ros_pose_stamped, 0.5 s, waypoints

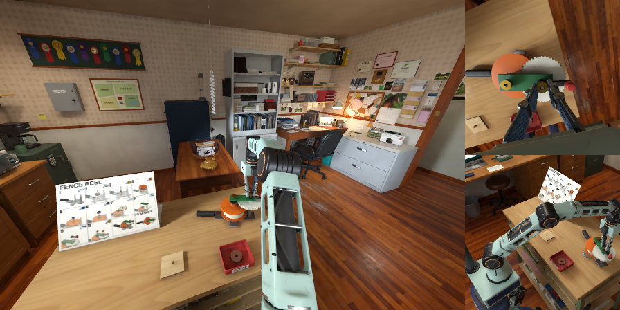R 603 -273 168, 0 0 -100, -17 -99 0, 24. Camera 5 97 682, 84 -37 -39, -40 -92 0
pose: {position: {x: 0.6030, y: -0.2730, z: 0.1683}, orientation: {x: 0.996, y: -0.084, z: -0.002, w: 0.000}}
gripper: {position: 0.0236}

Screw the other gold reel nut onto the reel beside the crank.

pose: {position: {x: 0.6030, y: -0.2730, z: 0.1703}, orientation: {x: 0.996, y: -0.084, z: -0.002, w: 0.000}}
gripper: {position: 0.0378}
